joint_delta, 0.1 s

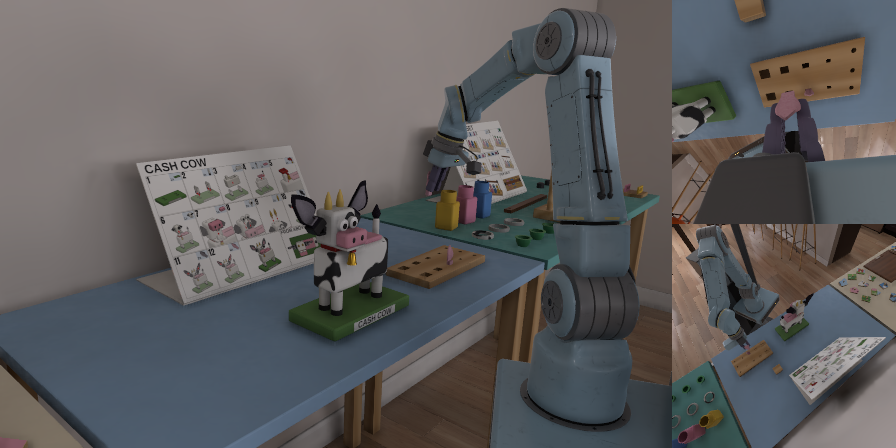R joints 67 14 15 104 -6 59 -50, 362 -372 204, 28 -6 -96, -41 -91 -6, 13. Torso joints 405. Base. Camera 191 893 461, 29 -92 -27, -95 -31 2

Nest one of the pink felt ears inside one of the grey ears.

R494456510485515596491496 B500500500
